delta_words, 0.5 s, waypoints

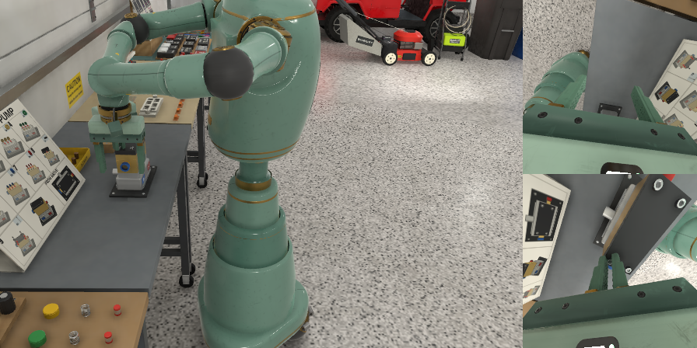R -387 563 1150, 0 100 0, 72 0 69, 9. L -301 498 901, 0 100 0, -100 0 -4, 77. Base. Camera 1567, 2 49 87, 100 -4 0

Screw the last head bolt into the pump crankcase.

R right 1 cw 39 open 15 L right 0 tipaway 0 B500500499
